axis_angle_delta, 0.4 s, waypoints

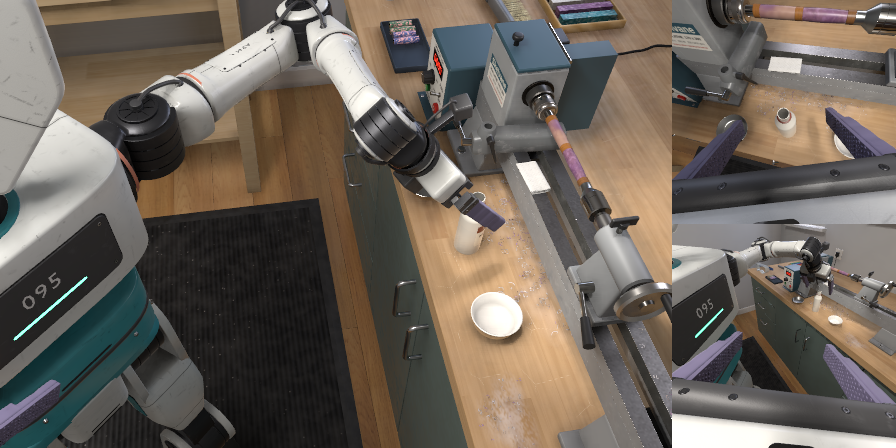R 322 -65 320, -17 88 -44, 98 14 -10, 128. L 395 534 157, 26 56 -78, 91 -42 0, 128. Camera 633 -124 925, -37 50 -78, 81 59 0

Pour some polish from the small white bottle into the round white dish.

right position: 0.0 0.0 0.0
left position: 1.3 2.9 -7.5; rotation: 0.91 -0.41 -0.01 14.1; gripper: 9.0
